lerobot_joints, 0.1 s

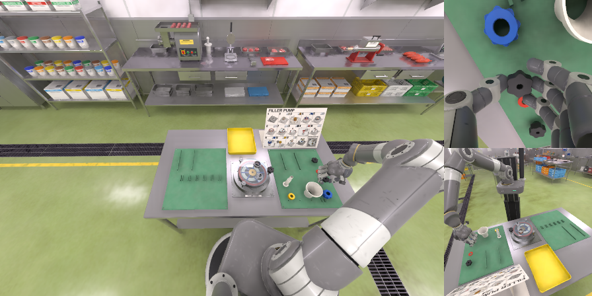R joints 30 58 12 82 -27 48 -116, 644 -239 57, 0 0 -100, -3 100 0, 31, tips 0 -26 175, 30 21 177, 0 28 179, -30 19 176. Torso joints 906. Base. Camera 8 187 911, 55 25 -80, 41 -91 0
{"j1.pos": 30.1, "j2.pos": 58.3, "j3.pos": 11.7, "j4.pos": 82.3, "j5.pos": -27.4, "j6.pos": 47.7, "j7.pos": -116.4, "grip.pos": 20, "thumb_x.pos": 0.0, "thumb_y.pos": -26.2, "thumb_z.pos": 175.2, "index_x.pos": 30.3, "index_y.pos": 20.8, "index_z.pos": 176.8, "middle_x.pos": 0.0, "middle_y.pos": 28.3, "middle_z.pos": 179.1, "ring_x.pos": -30.3, "ring_y.pos": 19.4, "ring_z.pos": 176.3, "t1.pos": 905.7, "forward.pos": 0.0, "left.pos": 0.0, "turn_left.pos": 0.0}

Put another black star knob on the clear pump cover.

{"j1.pos": 30.2, "j2.pos": 58.1, "j3.pos": 11.7, "j4.pos": 82.5, "j5.pos": -27.4, "j6.pos": 47.6, "j7.pos": -116.4, "grip.pos": 11, "thumb_x.pos": 0.0, "thumb_y.pos": -17.6, "thumb_z.pos": 172.5, "index_x.pos": 30.3, "index_y.pos": 19.8, "index_z.pos": 176.8, "middle_x.pos": 0.0, "middle_y.pos": 15.3, "middle_z.pos": 175.1, "ring_x.pos": -30.3, "ring_y.pos": 18.4, "ring_z.pos": 176.3, "t1.pos": 905.8, "forward.pos": 0.1, "left.pos": 0.0, "turn_left.pos": 0.0}
